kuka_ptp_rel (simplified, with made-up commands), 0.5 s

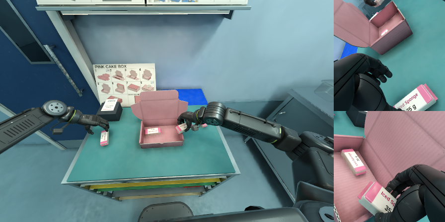R joints 53 56 -64 125 53 -59 40, 462 -119 984, -4 15 -99, 87 49 4, 31, tips 13 16 105, 18 60 105, 4 60 105, -10 59 102, -23 58 91. L joints 62 69 -72 90 114 -64 -67, 487 313 962, 0 0 -100, -21 98 -1, 58, tips 12 -4 105, 18 -74 105, 3 -74 105, -10 -75 102, -23 -77 91. Torso joints 780. Base. Head -5 46. Camera 134 -7 1451, 69 -6 -72, -9 -100 0

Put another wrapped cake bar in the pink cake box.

R: PTP_REL {A1 0.80, A2 -15.57, A3 -11.60, A4 -11.34, A5 -22.77, A6 -9.19, A7 28.88}
R: GRIP(16.4)
L: PTP_REL {A1 0.02, A2 0.09, A3 0.00, A4 0.22, A5 -0.06, A6 0.06, A7 0.14}
